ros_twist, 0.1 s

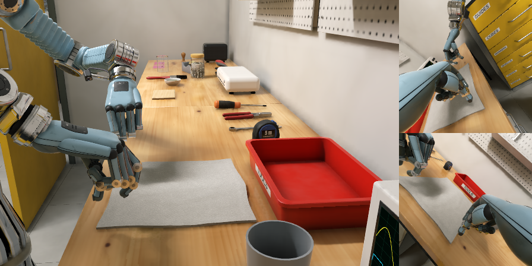R 508 130 918, 0 0 -100, 50 87 0, 7, tips 17 66 127, 16 109 127, 7 69 81, -10 63 72, -21 61 63. L 330 280 918, 0 0 -100, -77 64 0, 7, tips 17 -66 127, 16 -110 127, 6 -69 81, -9 -63 71, -20 -60 63. Camera 990 -191 1215, -62 71 -33, 76 65 -1

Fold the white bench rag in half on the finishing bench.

right_twist: {linear: {x: -0.002, y: 0.005, z: -0.129}, angular: {x: 0.00, y: 0.00, z: 0.00}}
right_gripper: {position: 0.009}
right_thumb: {thumb_x: 0.000, thumb_y: 0.000, thumb_z: 0.000}
right_index: {index_x: 0.000, index_y: 0.011, index_z: 0.000}
right_middle: {middle_x: 0.000, middle_y: 0.000, middle_z: 0.000}
right_ring: {ring_x: 0.000, ring_y: 0.000, ring_z: 0.000}
right_little: {little_x: 0.000, little_y: 0.000, little_z: 0.000}
left_twist: {linear: {x: 0.002, y: 0.000, z: -0.129}, angular: {x: 0.00, y: 0.00, z: 0.00}}
left_gripper: {position: 0.008}
left_thumb: {thumb_x: 0.000, thumb_y: 0.000, thumb_z: 0.000}
left_index: {index_x: 0.001, index_y: -0.021, index_z: 0.000}
left_middle: {middle_x: 0.000, middle_y: 0.000, middle_z: 0.000}
left_ring: {ring_x: 0.000, ring_y: 0.000, ring_z: 0.000}
left_little: {little_x: 0.000, little_y: 0.000, little_z: 0.000}
